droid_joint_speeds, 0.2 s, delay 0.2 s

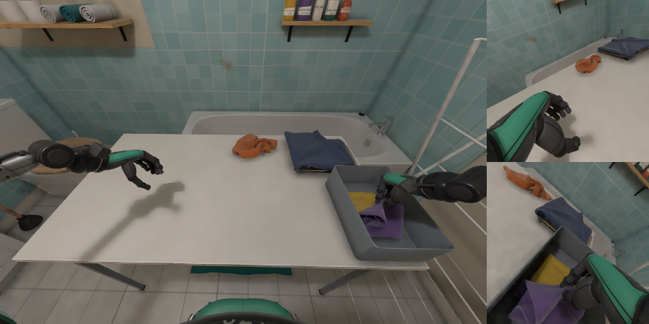R joints 77 98 -96 115 67 -38 27, 401 -435 108, -7 0 -100, 100 0 -7, 1, tips 7 32 124, 21 46 124, 5 52 127, -13 46 121, -27 49 109. L joints 21 85 -30 115 90 -40 18, 446 281 168, -8 -35 -94, -98 21 0, 47, tips 15 -16 124, 21 -78 125, 4 -78 125, -12 -78 122, -28 -80 109. Torso joints 313. Base. Head 0 41. Camera 110 0 571, 71 0 -70, 0 -100 0

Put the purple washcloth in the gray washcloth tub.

[-0.03, -0.26, 0.00, -0.27, 0.09, -0.02, -0.06, 1.00, 0.000, 0.000, 0.000, 0.000, 0.000, 0.000, 0.000, 0.000, 0.000, 0.000, 0.000, 0.000, 0.000, 0.000, 0.000, 0.00, 0.00, 0.00, 0.00, 0.00, 0.00, 0.00, 0.51, 0.000, 0.000, 0.000, 0.000, 0.000, 0.000, 0.000, 0.000, 0.000, 0.000, 0.000, 0.000, 0.000, 0.000, 0.000, 0.000, 0.000, 0.000, 0.00, 0.00, 0.00]
